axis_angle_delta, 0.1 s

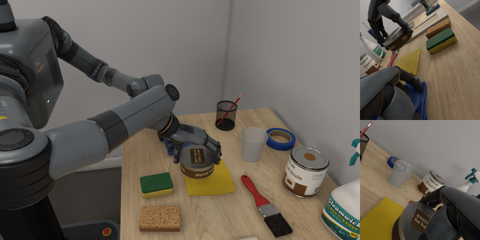R 538 -208 114, 15 -2 -99, 98 -9 15, 96, tips 17 -13 121, 29 105 124, 6 107 124, -18 102 121. L 471 -6 19, 2 -8 -100, -42 90 -8, 39, tips 17 -9 124, 27 -85 125, 6 -44 73, -13 -40 65. Camera 392 -789 642, 14 82 -55, 99 -16 0

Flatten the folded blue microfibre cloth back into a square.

right position: 0.0 0.0 0.1; gripper: 8.8; thumb: 0.0 2.0 0.4; index: -0.2 -1.9 0.4; middle: -0.1 -0.8 0.1; ring: 0.2 -0.8 0.1
left position: 0.1 -0.1 -0.2; rotation: 0.58 0.63 0.52 0.1; gripper: 5.2; thumb: -0.1 1.0 -0.1; index: 0.0 -0.7 0.0; middle: 0.0 0.0 0.2; ring: 0.0 0.0 0.2
